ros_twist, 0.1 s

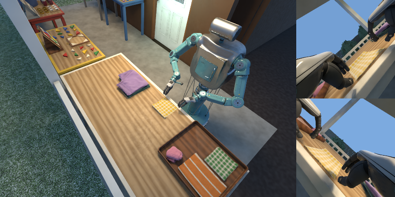R 495 -106 844, 59 16 -79, 76 21 62, 23, tips 15 28 124, 21 66 125, 4 65 125. L 487 85 844, 60 -17 -79, -76 20 -62, 23, tips 15 -28 124, 21 -65 126, 4 -66 125. Base. Camera 1271 559 1970, -41 -49 -77, -80 60 4

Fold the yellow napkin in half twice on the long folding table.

right_twist: {linear: {x: -0.009, y: -0.005, z: 0.004}, angular: {x: 0.00, y: 0.00, z: 0.00}}
right_gripper: {position: 0.023}
right_thumb: {thumb_x: 0.000, thumb_y: 0.000, thumb_z: 0.000}
right_index: {index_x: 0.000, index_y: 0.000, index_z: 0.000}
right_middle: {middle_x: 0.000, middle_y: 0.000, middle_z: 0.000}
left_twist: {linear: {x: 0.000, y: 0.000, z: 0.000}, angular: {x: 0.00, y: 0.00, z: 0.00}}
left_gripper: {position: 0.022}
left_thumb: {thumb_x: 0.000, thumb_y: 0.000, thumb_z: 0.000}
left_index: {index_x: 0.000, index_y: 0.000, index_z: 0.000}
left_middle: {middle_x: 0.000, middle_y: 0.000, middle_z: 0.000}
cmd_vel: {linear: {x: 0.000, y: 0.000}, angular: {z: 0.00}}
